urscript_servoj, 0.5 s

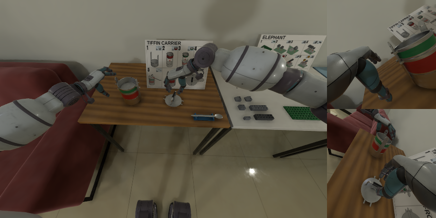R joints 104 44 -79 106 86 -56 -14, 701 -37 100, -1 0 -100, 32 95 0, 36, tips 22 29 153, 30 86 154, 6 86 154. L joints 37 66 -18 115 27 -23 39, 744 370 93, 55 -16 -82, -79 22 -57, 119, tips 22 14 151, 29 -128 154, 5 -130 155. Torso joints 380. Base. Head 3 54. Camera 226 4 560, 59 3 -81, 5 -100 0
servoj([1.8118, 0.7694, -1.3873, 1.8438, 1.4991, -0.9706, -0.2361]) # right
rq_move(177) # right
set_thumb([0.022, 0.029, 0.153]) # right
set_index([0.030, 0.086, 0.154]) # right
set_middle([0.006, 0.086, 0.154]) # right
servoj([0.6540, 1.1546, -0.3200, 2.0069, 0.4690, -0.4004, 0.6890]) # left
rq_move(0) # left
set_thumb([0.022, 0.014, 0.151]) # left
set_index([0.029, -0.128, 0.154]) # left
set_middle([0.005, -0.130, 0.155]) # left
set_torso([0.380])
set_base([0.000, 0.000, 0.0000])
set_head([0.0506, 0.9423])

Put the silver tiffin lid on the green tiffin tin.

servoj([1.7824, 0.7690, -1.4140, 1.8311, 1.4742, -0.9285, -0.2510]) # right
rq_move(184) # right
set_thumb([0.022, 0.033, 0.152]) # right
set_index([0.030, 0.084, 0.154]) # right
servoj([0.6535, 1.1538, -0.3203, 2.0064, 0.4683, -0.3999, 0.6888]) # left
set_index([0.029, -0.130, 0.154]) # left
set_middle([0.005, -0.131, 0.155]) # left
